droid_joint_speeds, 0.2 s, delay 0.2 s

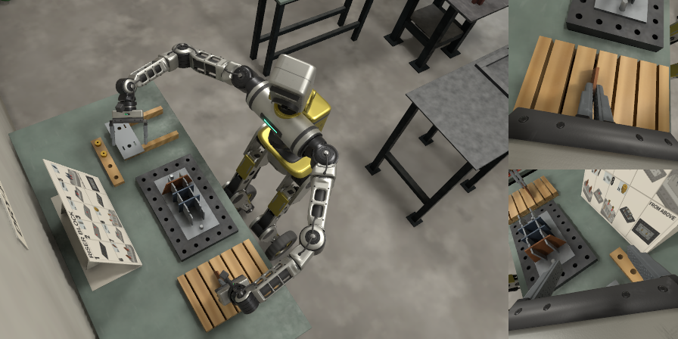R joints 53 71 -47 88 -64 63 -53, 518 -326 160, 42 65 -64, 84 -54 0, 108. L joints 80 43 -94 45 -49 84 -103, 539 296 49, -8 -62 -78, -99 14 0, 5. Torso joints 408. Base. Camera 909 611 1658, -40 -32 -86, -76 63 12

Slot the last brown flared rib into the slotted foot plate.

[0.01, -0.01, 0.00, -0.01, -0.01, 0.01, 0.01, 0.02, 0.38, 0.10, 0.03, 0.18, -0.03, 0.27, 0.32, 1.00, -0.004, 0.000, 0.000, 0.00]
